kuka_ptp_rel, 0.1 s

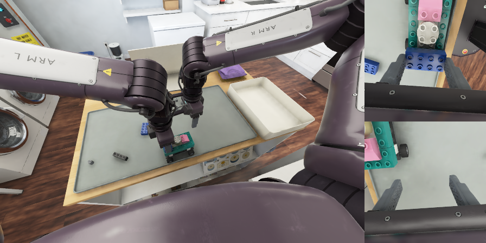R joints 127 29 -124 112 -65 24 71, 444 -121 108, 0 0 -100, 99 14 0, 78. L joints 122 14 -106 120 -67 23 114, 344 2 118, 0 0 -100, -99 -14 0, 62. Torso joints 688. Base. Head -12 54. Camera 127 -16 539, 57 -12 -81, -21 -98 0

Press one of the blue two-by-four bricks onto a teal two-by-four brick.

L: GRIP(52.4)
